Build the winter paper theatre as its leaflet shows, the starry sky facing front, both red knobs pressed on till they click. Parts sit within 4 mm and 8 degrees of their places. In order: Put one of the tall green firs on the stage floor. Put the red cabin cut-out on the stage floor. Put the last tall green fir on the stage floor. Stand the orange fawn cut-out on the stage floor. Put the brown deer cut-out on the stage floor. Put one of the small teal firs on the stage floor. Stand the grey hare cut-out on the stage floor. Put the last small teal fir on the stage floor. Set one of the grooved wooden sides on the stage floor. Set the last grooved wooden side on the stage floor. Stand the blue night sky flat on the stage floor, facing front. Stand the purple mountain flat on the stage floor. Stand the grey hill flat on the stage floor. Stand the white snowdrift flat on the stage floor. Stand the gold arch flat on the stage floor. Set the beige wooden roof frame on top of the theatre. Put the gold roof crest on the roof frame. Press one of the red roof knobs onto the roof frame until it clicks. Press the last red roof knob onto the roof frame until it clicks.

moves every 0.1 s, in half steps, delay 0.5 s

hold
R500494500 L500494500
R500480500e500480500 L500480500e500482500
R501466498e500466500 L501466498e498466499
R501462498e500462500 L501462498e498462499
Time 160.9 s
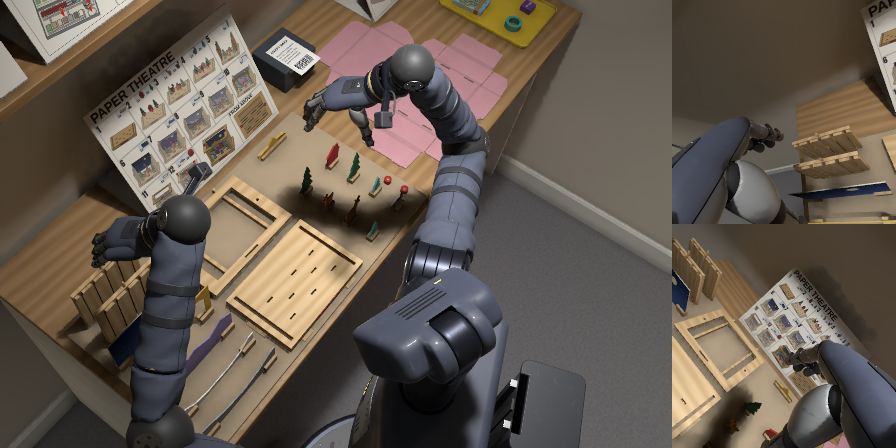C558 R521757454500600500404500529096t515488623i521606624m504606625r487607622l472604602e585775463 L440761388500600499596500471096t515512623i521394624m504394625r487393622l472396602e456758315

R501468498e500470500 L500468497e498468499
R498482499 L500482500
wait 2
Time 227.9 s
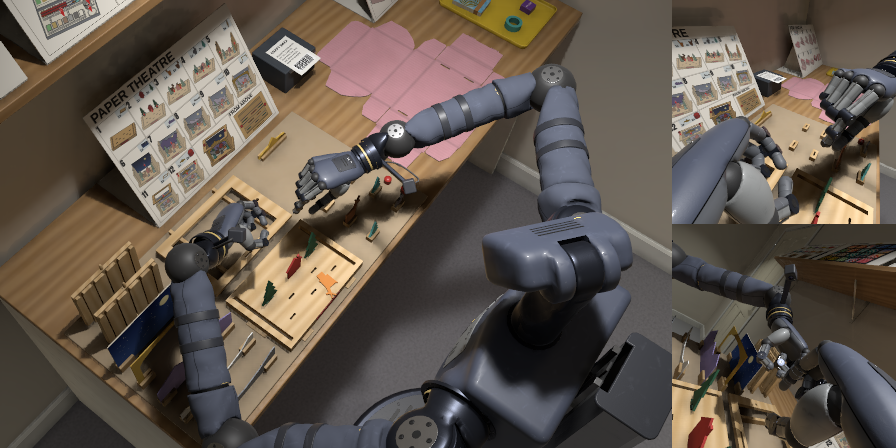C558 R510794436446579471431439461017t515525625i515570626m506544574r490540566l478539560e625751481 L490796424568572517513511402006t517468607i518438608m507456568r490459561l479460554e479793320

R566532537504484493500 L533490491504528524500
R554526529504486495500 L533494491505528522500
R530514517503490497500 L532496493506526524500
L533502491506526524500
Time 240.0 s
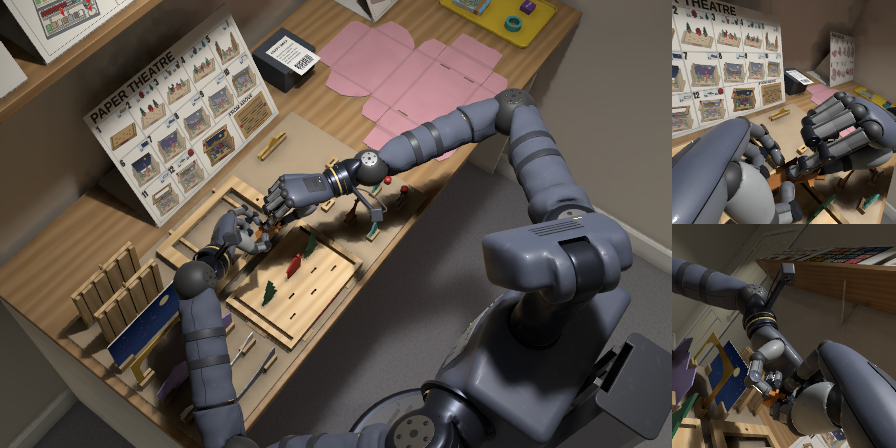C558 R491795426435571472435429471000t515538625i516554626m507544574r490540566l479539559e609767479 L488800426575557533541500409010t518471607i518436608m507456565r490458558l478459552e481798313

Lt500498499i500503499r500499500
Rt501507498m500500497r500501498l500501498 Lt500499500i500501500r500499500
Lt500501500i500499500r500501500
Lt500503500i500498500r500501500
Rm500501499r499501499 Lt500504500i500496500
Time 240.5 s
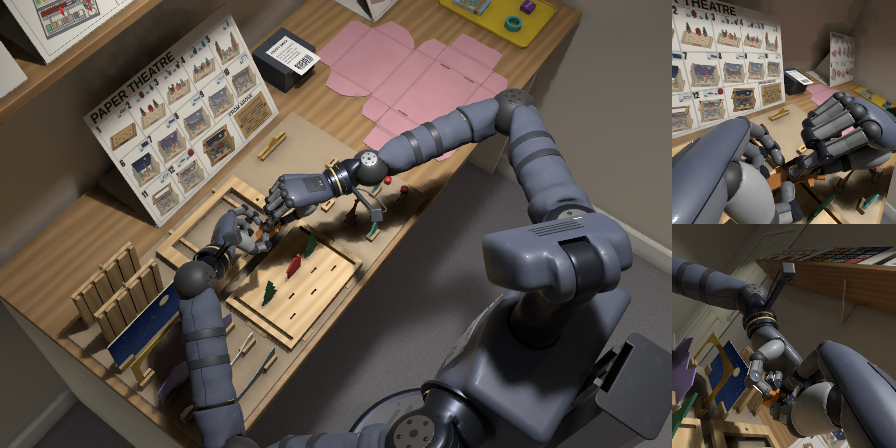C558 R491795426435571472435429471000t515538624i516553625m507544569r490540561l479540555e609767479 L488800426575557533541500409010t518471607i518436608m507456565r490458558l478459552e481798313

Lt499510501i499489500m500501504r500500503l500502502
Lt499509501m500500506r500500504l501502503
Lt499506499i499493499m500500506r500501503l501501505
Lm500500505r500500502
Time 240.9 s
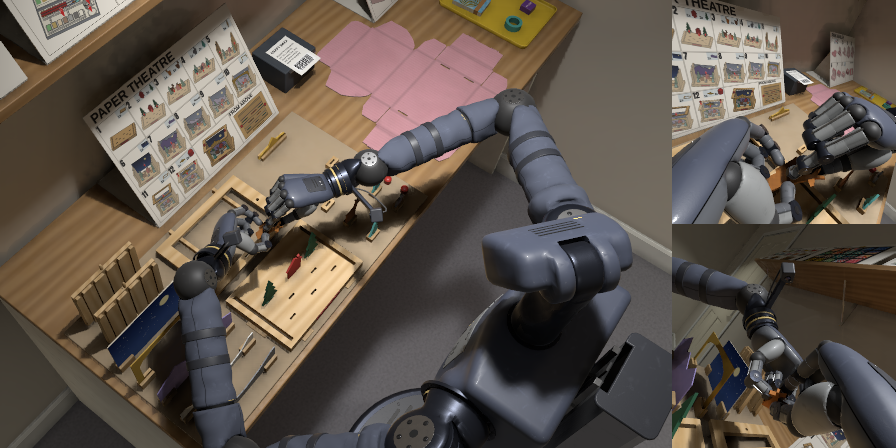C558 R491796426435571472435429471000t515538624i516553625m507544566r490541559l479541553e609767479 L488800426575557533541500409010t518471607i518436608m507456565r490458558l478459552e481798313

Lr500500502l500500503
L498498499r500500502
L487490494r500500502l500500502
L473480485r500500502
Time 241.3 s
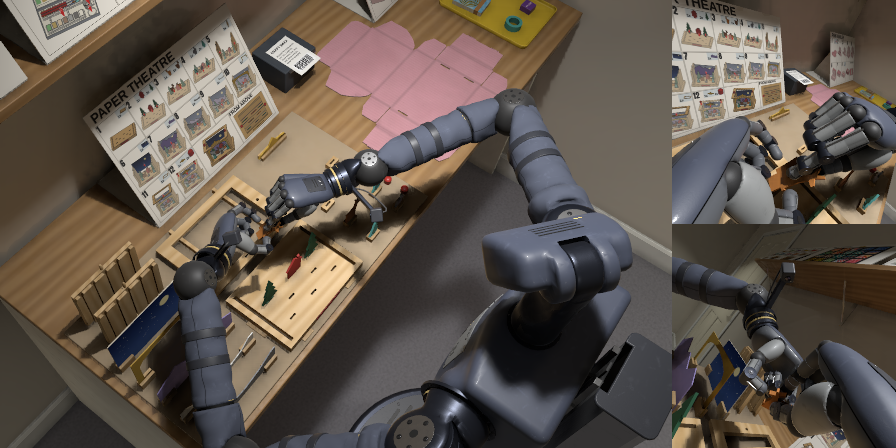C558 R491796426435571472435429471000t515538624i516553625m507545565r490542558l479541553e609767479 L488800426575557533541500409024t517481608i517427608m507457569r490459560l478461554e481798313

L470478477504504508500m500500501r500500502
L473482470508508515500
L482490456512512520500
L489498444515514526500t500496500i500504500
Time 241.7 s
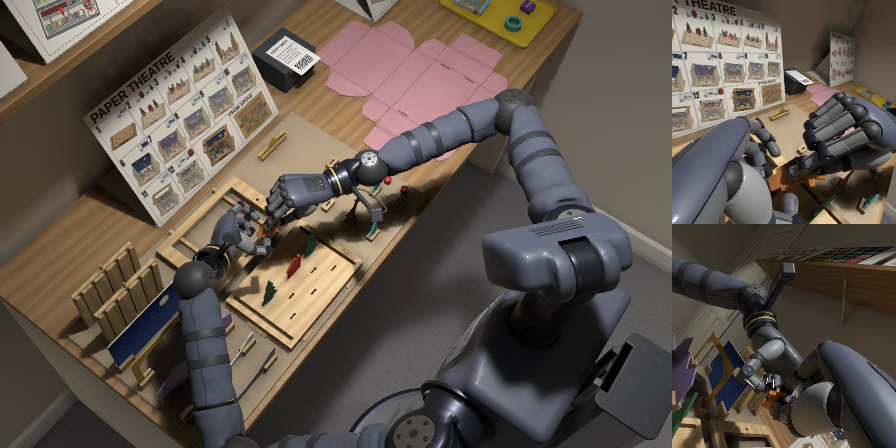C558 R491795426435571472435429471000t515538624i516553625m507545565r490542558l479541553e609767479 L488800426575557533541500409027t516483606i517424607m507457573r490459563l479461558e481797313

L494504438515516528500t500495500i500505500
L497506435515516528500i500505500
L497508435517518527500
L497510435517518527500t500499500
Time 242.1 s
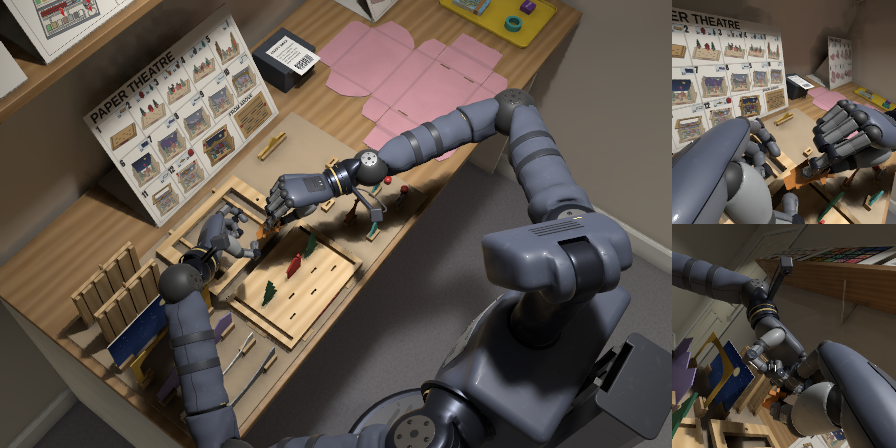C558 R491795426435571472435429471000t515538624i516553625m507545565r490542558l479541553e609767479 L482796421572561533538505408027t516483606i517424607m507457574r490459566l479461560e479795311

L498510433517516527500t501499500
L499512432517516527500t500502500i500501500e517498436
L501514433515516528500t500499499i500504499m500500498r500500498l500500498
L500516435515516528500t500499500i500500501m499500500r500501500l501500500
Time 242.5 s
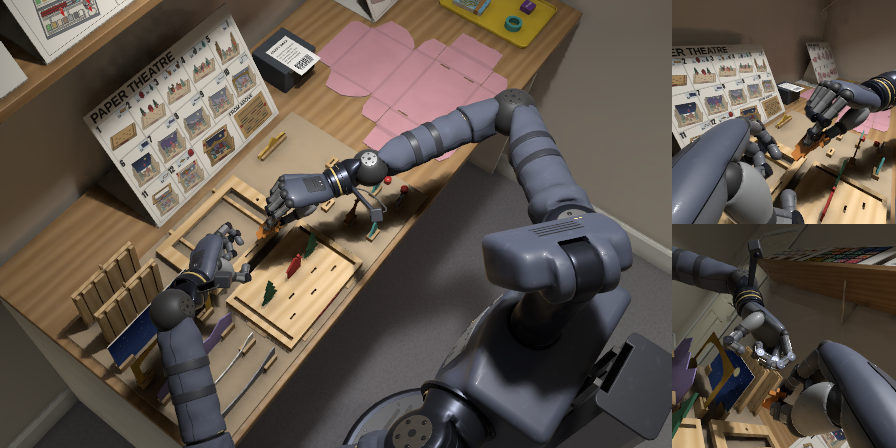C558 R491795426435571471435429471000t515538624i516553625m507545565r490542558l479541553e609767479 L480796408562571533524523406021t516478606i517429607m507457574r490459566l479461560e481797299

L501518436515518528500r500500501
L501518436517518527500m500500501l500500501
L500520438517516527500i500499500
L503522440514516527500
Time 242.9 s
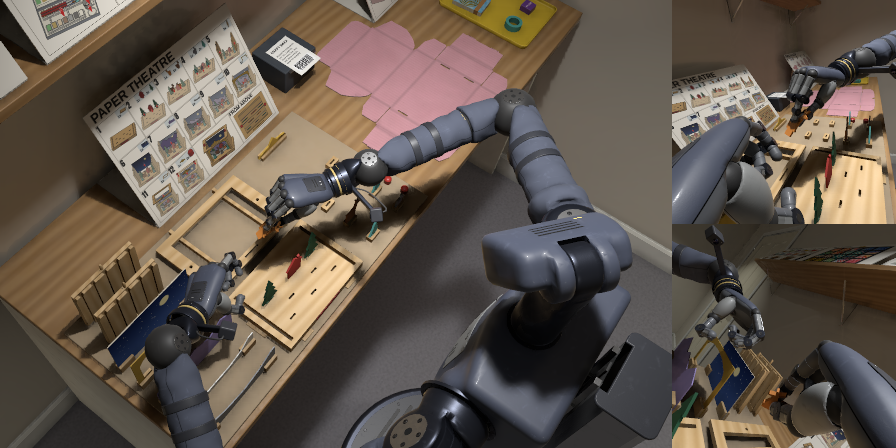C558 R491796426435571471435429471000t515538624i516553625m507545565r490542558l479541553e609767479 L479799393550579536506538408019t517477606i517430607m507457574r490459566l479461560e484797286

L504526449514518527500
L502528460515516526500
L499518479508510515500
L501506493
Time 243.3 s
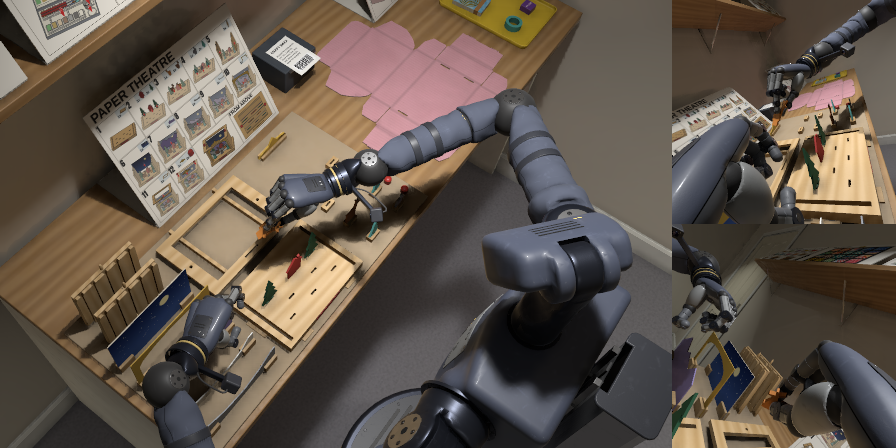C558 R491795426435571471435429471000t515538624i516553625m507545565r490542558l479541553e609767479 L479803379537583541485549414018t517476606i517430608m506457574r490460566l479461560e490797273

hold
L500500500500500500500
hold
hold
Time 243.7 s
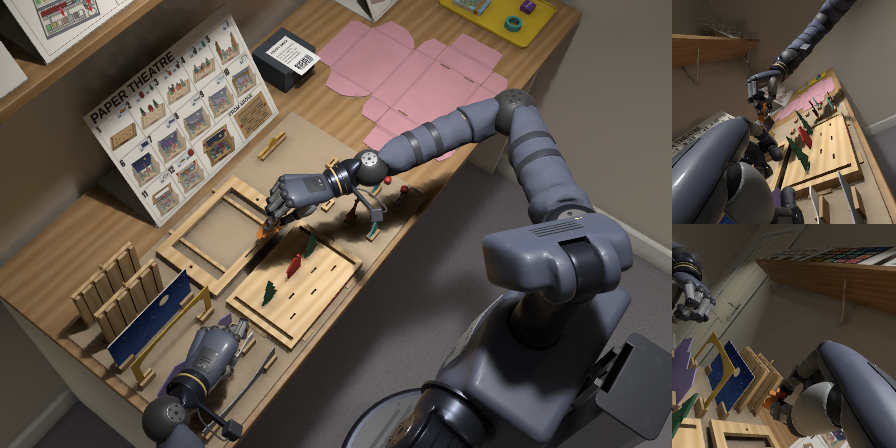C558 R491795426435571471435429471000t515538624i516553625m507545565r490542558l479541553e609767479 L479808368525585547465553423018t517476606i517430608m506457574r490460566l478461560e497798264

R500492500
R500484500
R500482500
R501482498500502500500
R503470497501512496500
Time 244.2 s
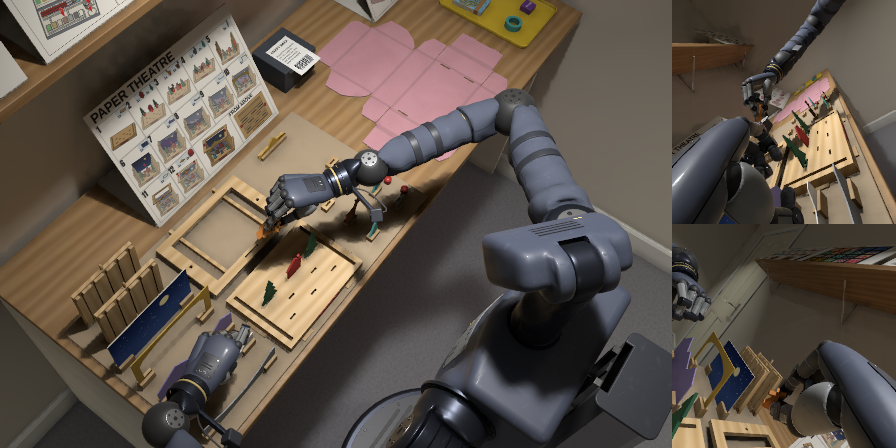C558 R491795426435571472435429471000t515538624i516553625m507545565r490542558l479541553e609767479 L479809367524585548462553424018t517476606i517430608m506457574r490460566l478461560e497798263

R505458494502524491500
R513458490503530490500 L500500500
R525468489503532490500
R532490490503534487500e489442491
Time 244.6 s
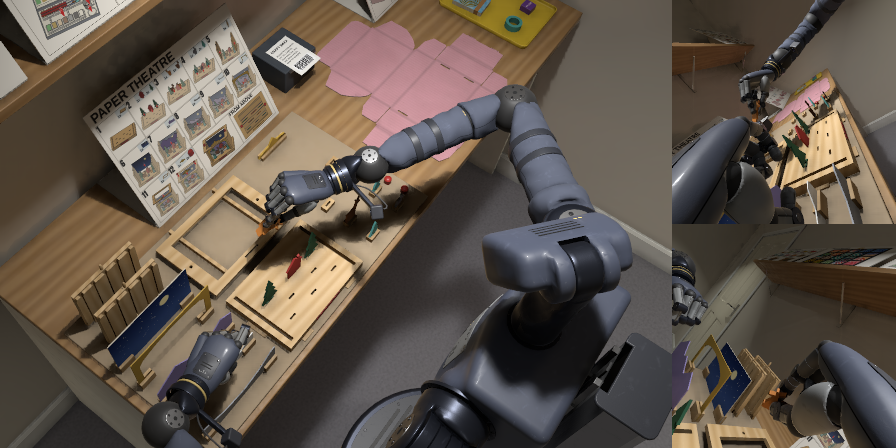C558 R490792426435571472435429472000t515538624i516553625m507545565r490542558l479541553e609765479 L479809367524585548462553424018t517476606i517430608m506457574r490460566l478461560e497798263

R534510487503534487500e481462492
R533524486505534488500e472480493
R531534487505534488500e461494491
R529540487503534487500e449502489
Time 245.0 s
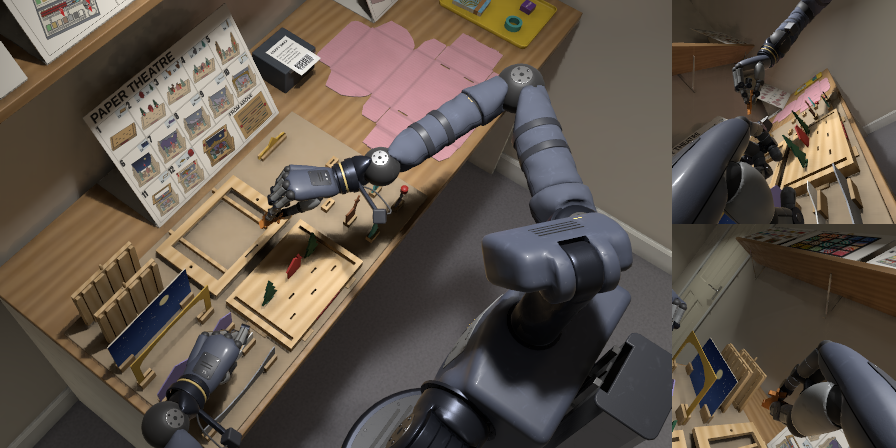C558 R493784425436575485427434483000t515538624i516553625m507545565r490542558l479541553e607751480 L479809367524585548462553424018t517476606i517430608m506457574r490460566l478461560e497798263

R527542486502534488500t502508498i501493498r500501499l500500499e438510484
R524546486503532490500e432514482
R520548488505532488500
R516548490503534487500
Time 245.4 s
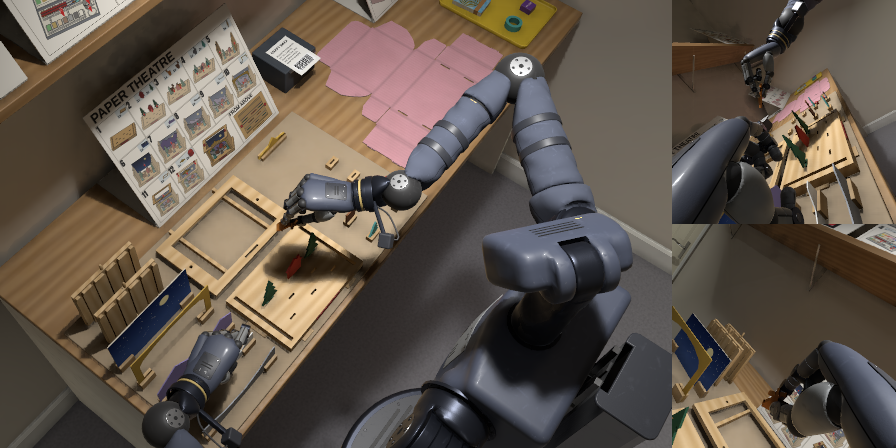C558 R500787423441581503419441502000t515538624i516553625m507545565r490542558l479541553e604742478 L479810367524585547462553424018t517476606i517430608m506457574r490460566l478461560e497798263

R515550489502534488500
R513552490503534490500
R511552493505534488500e431544458
R508552494503534487500e436542455
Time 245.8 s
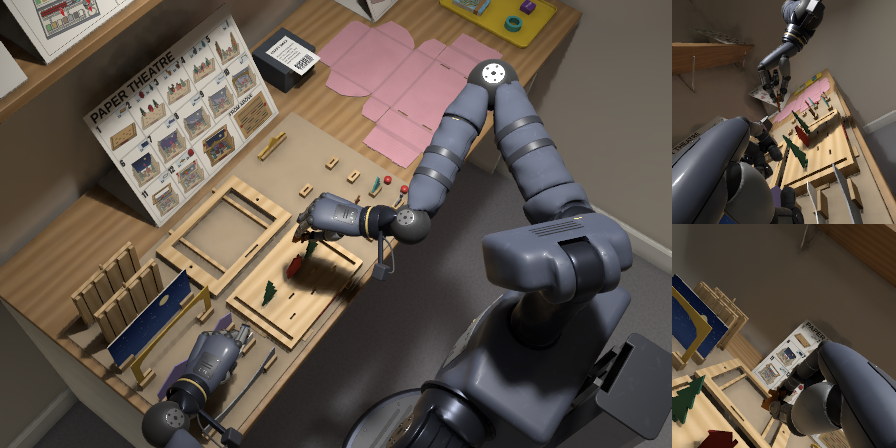C558 R507797422451585518418448521000t515539624i516554626m507545565r490542557l478541552e592744475 L479809367524585548462553424018t517476606i517430608m506457574r490460566l478461560e497798263

R504554493502534488500e445548457
R501552496502526491500e461546465
R501546498502518494500e475538474
R503528500503510497500
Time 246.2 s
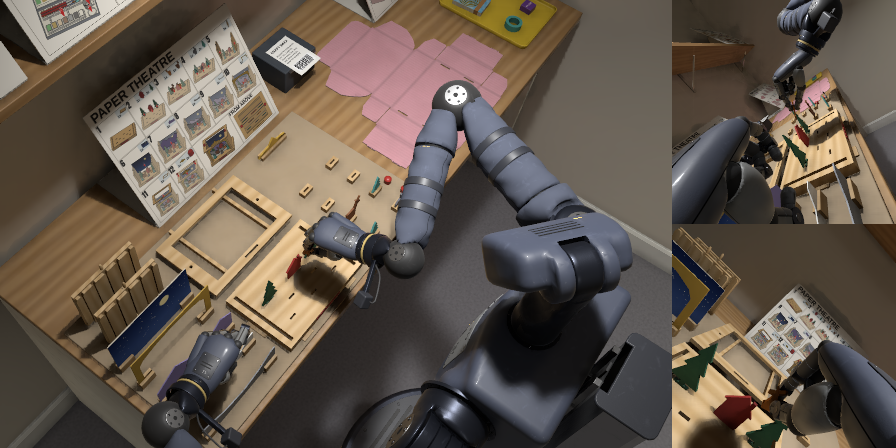C558 R511808420465588531421454541000t515539624i516554626m507545565r490542557l478541552e577752468 L479809367524585547462553424018t517476606i517430608m506457574r490460566l478461560e497798263

hold
R498500499
hold
R501500498
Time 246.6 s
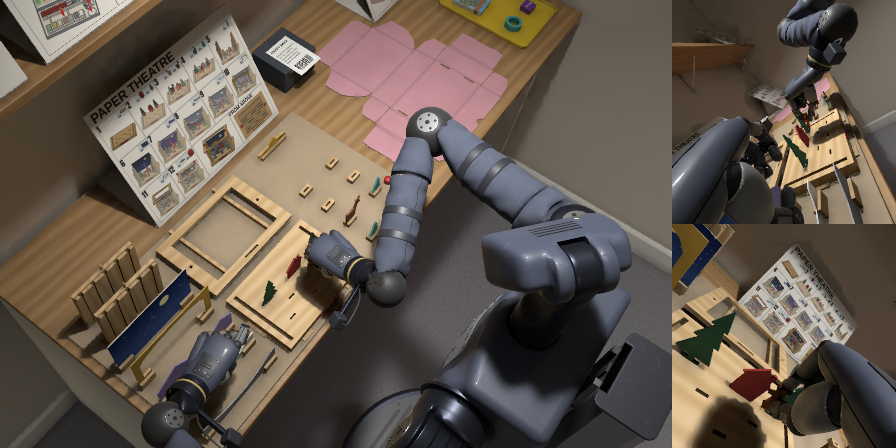C558 R512821420481590539430459558000t515539624i516554626m507545565r490542557l478541552e564763459 L478809367524585548462553424018t517476606i517430608m506457574r490460566l478461560e497798263

R507506495503496505500
R512510489508494509500
R512510489
R508506494
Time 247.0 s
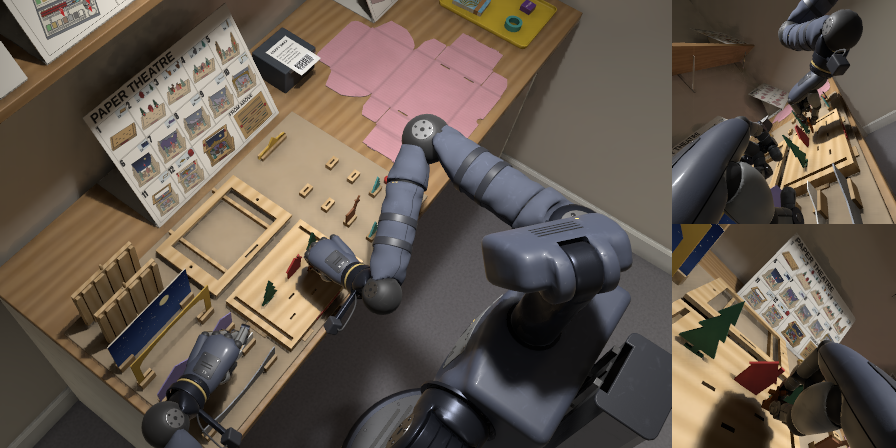C558 R512822420481590540430459559000t515539624i516554626m507545565r490542557l478541552e563764458 L479809367524585548462553424018t517476606i517430608m506457574r490460566l478461560e497798263

R504502495498500499500
R503502497497500497500
R497500500492500491500
R492498501487498484500
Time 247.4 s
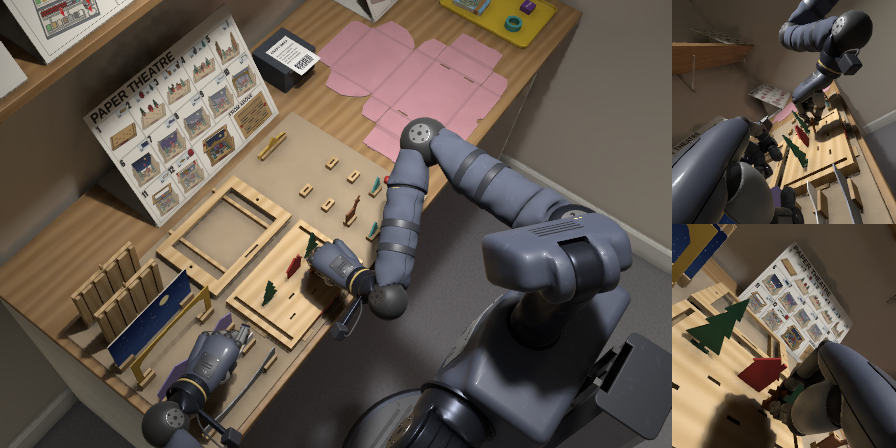C558 R514824418477587543430454556000t515539624i516554626m507545565r490542557l478541552e563766457 L479809367524585548462553424018t517476606i517430608m506457574r490460566l478461560e497798263

R492498506479496485500e527482527
R495498512472496490500
R498498514474496494500
R500500513476496498500
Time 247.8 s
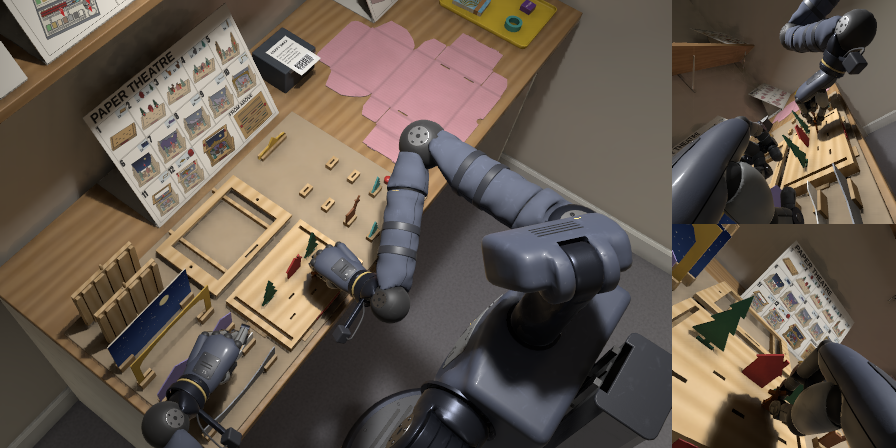C558 R515824417478589541430457556000t515539624i516554626m507545565r490542557l478541552e562767456 L479809367524585548462553424018t517476606i517430608m506457574r490460566l478461560e497798263

R500500513477496499500
R501502511480498499500
R501502506487498500500
hold
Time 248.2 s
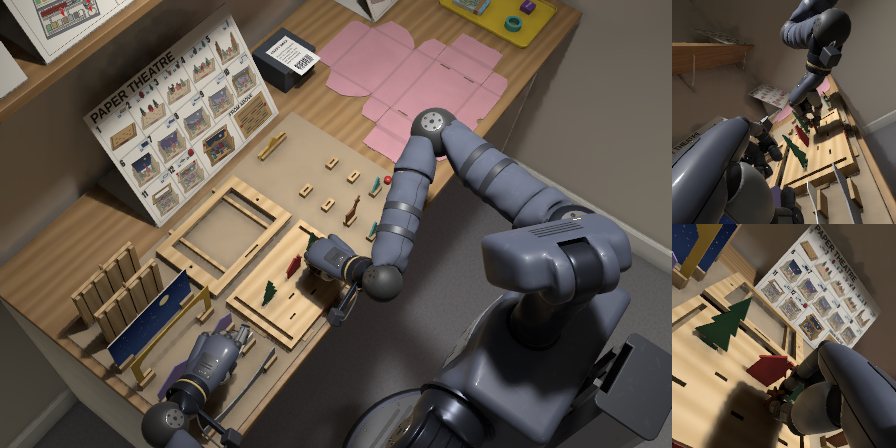C558 R513824418487596525425474560000t515539624i516554626m507545565r490542557l478541552e568764462 L479809367524585548462553424018t517476606i517430608m506457574r490460566l478461560e497798263

hold
R500504503502500507500
R501510506501500514500
R501512506500498516500
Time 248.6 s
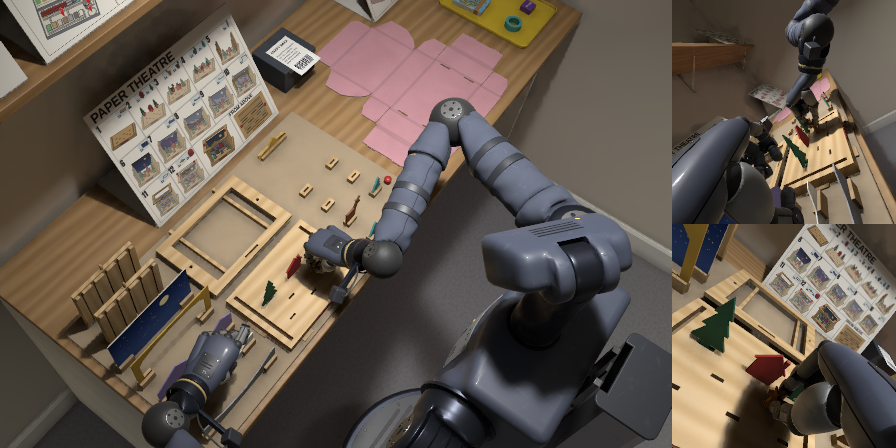C558 R513824420487599510423484562000t515539624i516554626m507545565r490542557l478541552e577764468 L479809367524585548462553424018t517476606i517430608m506457574r490460566l478461560e497798263

R501510506500498516500t501504498i501494498
R500506503501498511500t500501499i500498499
Rt500499500i500501500
Rt500498500i500502500
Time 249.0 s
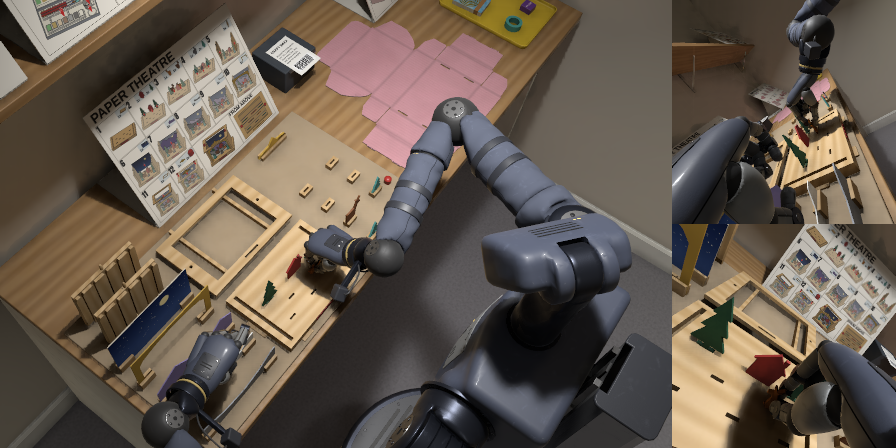C558 R513825420484598510423481561000t515539624i516554626m507545565r490542557l478541552e579764469 L479809367524585548462553424018t517476606i517430608m506457574r490460566l478461560e497798263

Rt500497501i500503500
Rt500496500i499504500
Rt500496500i499505500m500500502r500498503l501498502
Rm500499507r500497504l500498505
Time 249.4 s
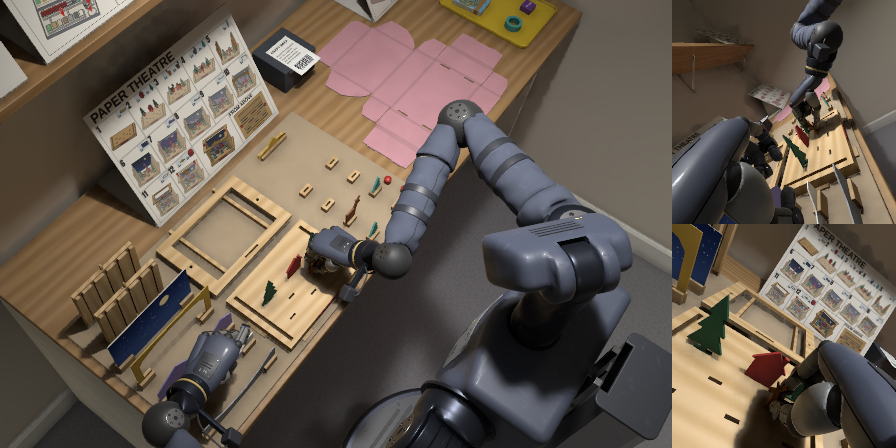C558 R513826421474596509424474560000t515539624i516554626m507545565r490542557l478541552e582767471 L479809367524585548462553424018t517476606i517430608m506457574r490460566l478461560e497798263

Rr500499507l500499505
Rm499501503r500500505l500500503
R500496500m499500502l501500502e497490500
R501482498m500499503r500500502l501500502
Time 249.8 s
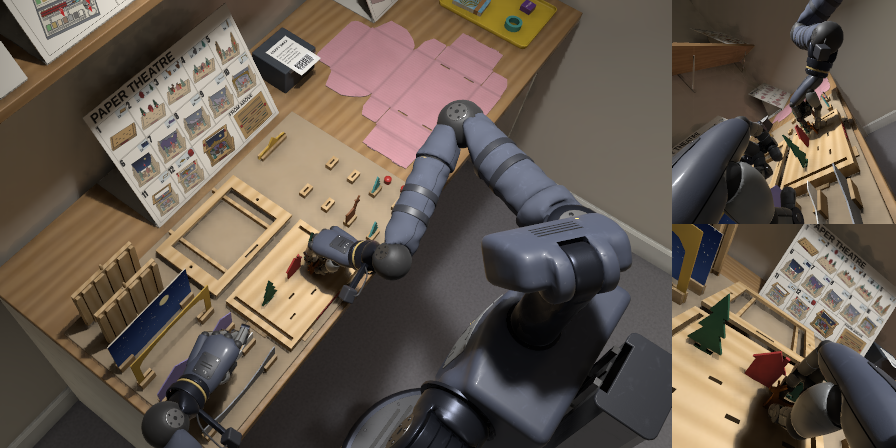C558 R513827421475596509424474560002t515535624i516558626m507545565r490542557l478541552e582768471 L479809367524585548462553424018t517476606i517430608m506457574r490460566l478461560e497798263

R501464498m500499503
R503450500500500497500
R503440505498500496500l500500501e506458505
R510430519496500492500e526446516
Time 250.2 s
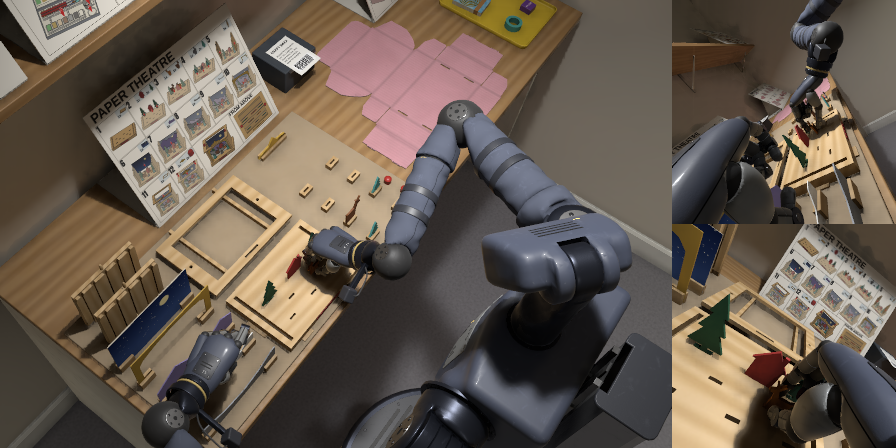C558 R513827421475596509425474560005t515533624i515561626m506545571r490540564l478539557e582768471 L479809367524585548462553424018t517476606i517430608m506457574r490460566l478461560e497798263

R519426537495498488500t500499500e550442524 Le498500499
R534444557495498488500e576456527
R542470574495498488500e599474531
R546498582496498486500e608488527
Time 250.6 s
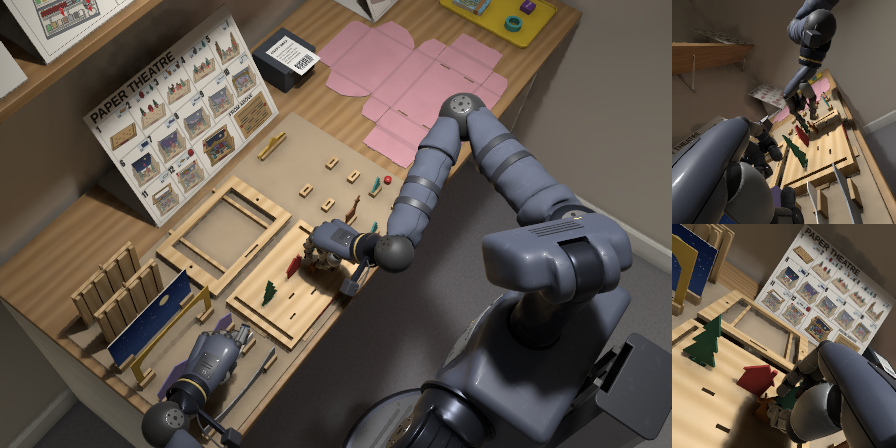C558 R513818421476597509424475560004t515533624i515561626m506544574r490540566l479539559e582763471 L479809367524585548462553424018t517476606i517430608m506457574r490460566l478461560e497798263

R547518584496500486500e602502518 Le498500499
R544530581495500488500e593508510
R541536576495498488500e583508504
R539540566496498486500
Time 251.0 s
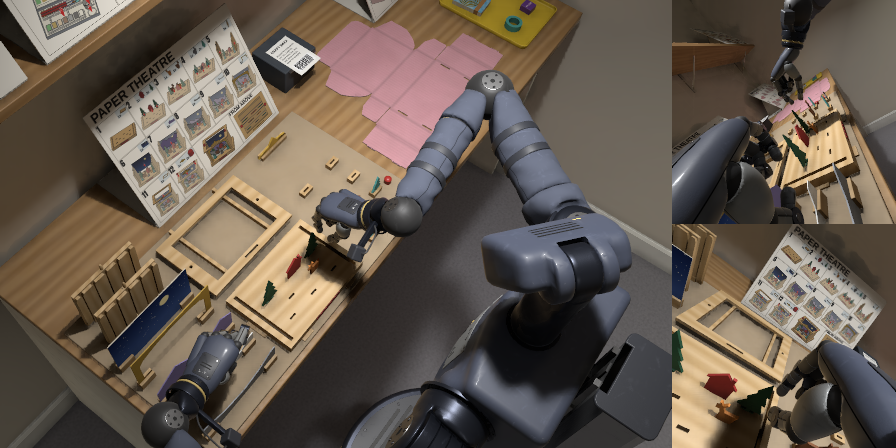C558 R519805431483598506422483560005t515532624i515561626m506544574r490540566l479539560e593752476 L478809367524585548462553424018t517476606i517430608m506457574r490460566l478461560e497798263

R530532554496500489500
R517518533
hold
hold
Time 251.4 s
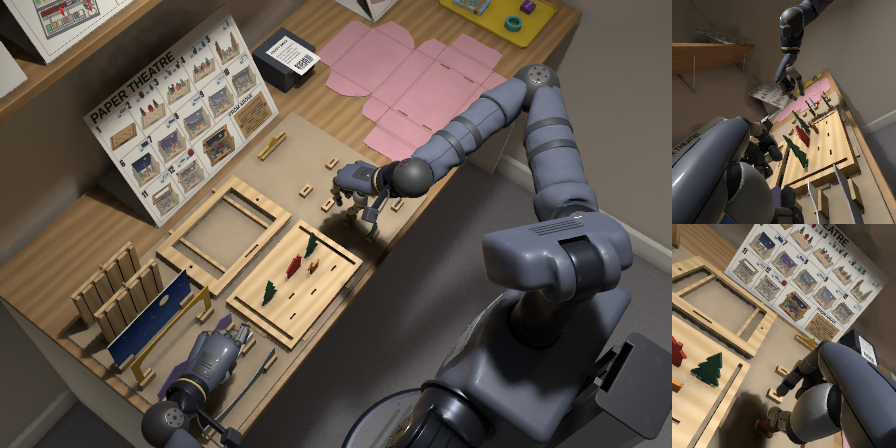C558 R529809449493600502420494560005t515532624i515561626m506544574r490540566l479539560e615751481 L479809367524585548462553424018t517476606i517430608m506457574r490460566l478461560e497797263

hold
hold
R500512500
R500524500
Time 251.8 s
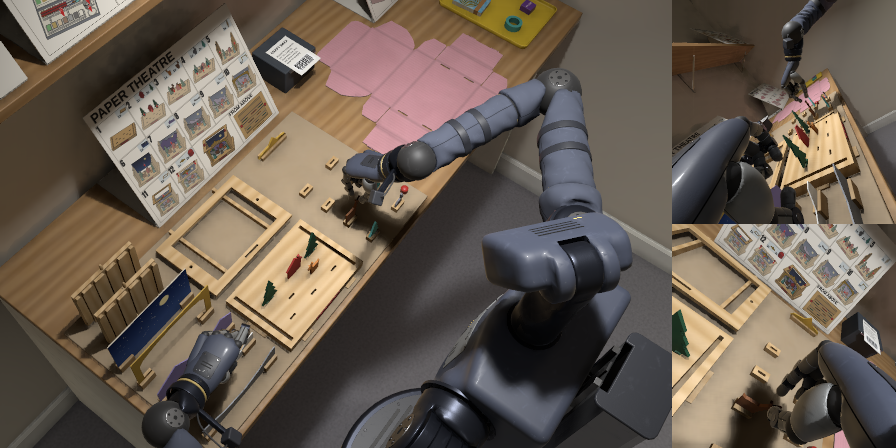C558 R535815459500600499420500560005t515532624i515561626m506544574r490540566l479539560e626753480 L479809367524585547462553424018t517476606i517430608m506457574r490460566l478461560e497798263

R500528500500498500500
R500528500
R500528500
R500526500
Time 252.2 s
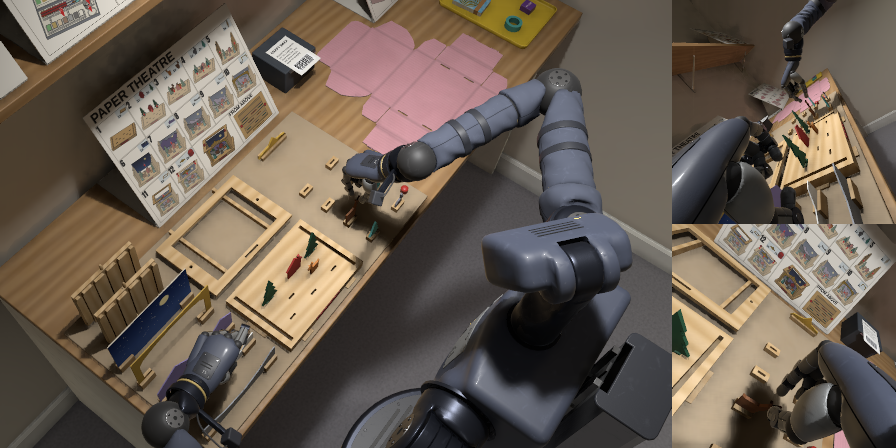C558 R535815458500600500420500560005t515532624i515561626m506544574r490540566l479539560e627753480 L479809367524585548462553424018t517476606i517430608m506457574r490460566l478461560e497798263

R500516500
hold
hold
Rt500504500i501494500
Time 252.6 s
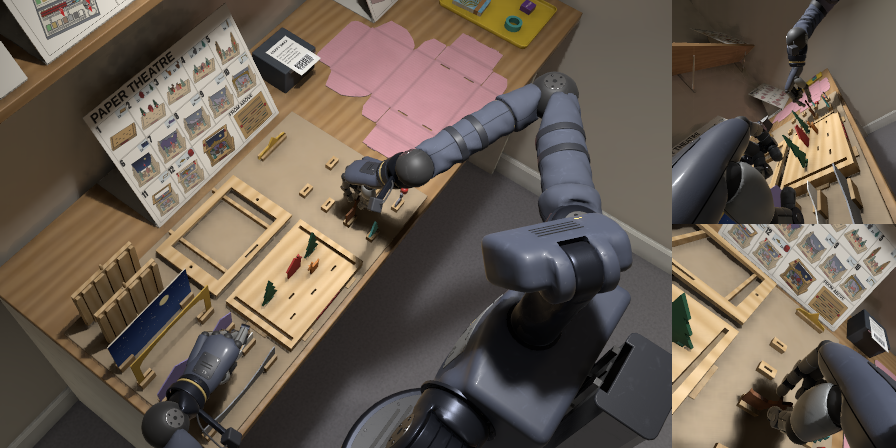C558 R535821458500600500419500559005t515532624i515561626m506544574r490540566l479539560e626756481 L479809367524585548462553424018t517476606i517430608m506457574r490460566l478461560e497798263

Rt500505500i501493500
Ri501493499
Rt500504500i501494499
Rt500504500
R500492500t500502499
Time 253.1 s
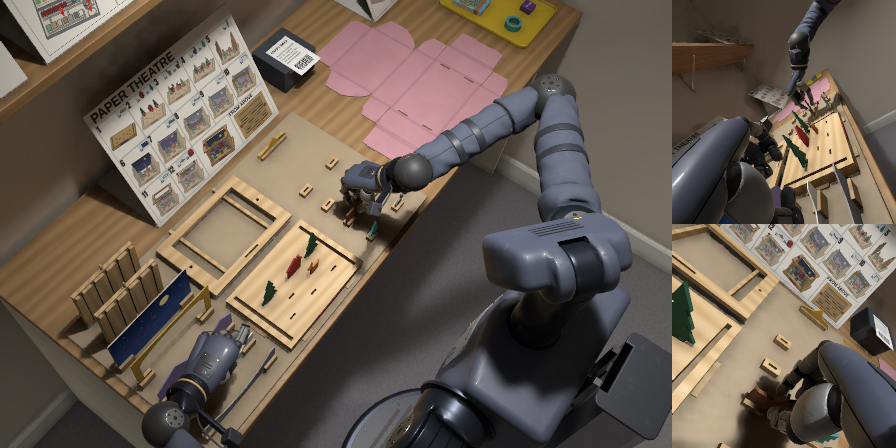C558 R535824458500600500419500559005t515532624i515561626m506544574r490540566l479539560e625758481 L479809367524585548462553424018t517476606i517430608m506457574r490460566l478461560e497798263

R500486500t501506497i501493497m500500498r500500498l500500498
R500484500m500500497r500500497l501500497
R500480497t500508498i501493498m500500497r500500497
R498466493504502501500i501493498m500500497r500500497l501501497
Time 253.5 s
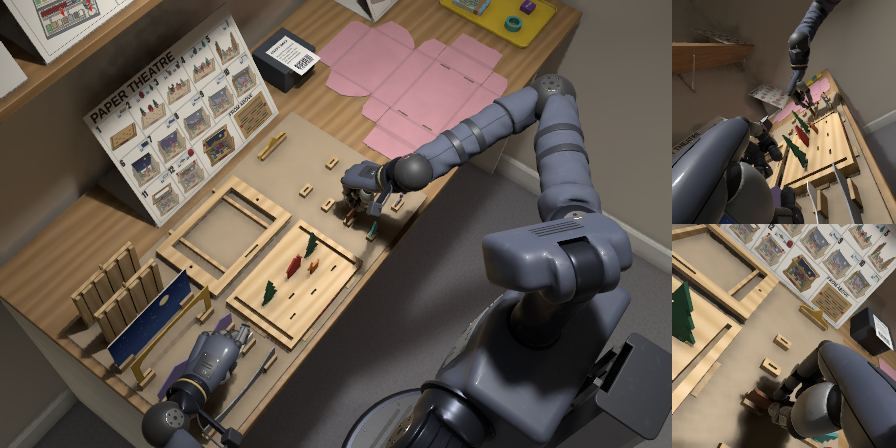C558 R535824458500600500419500559000t515537624i516554626m506544574r490540566l479539560e625758481 L479809367524585548462553424018t517476606i517430608m506457574r490460566l478461560e497798263

R493450486510502503500m500500497r500500497e486476501
R481440463513502506500t501506498m500500497r500500497l500500498e457470501
R471438442516504508500m500500497r500500497l500500498
R461446426518504510500
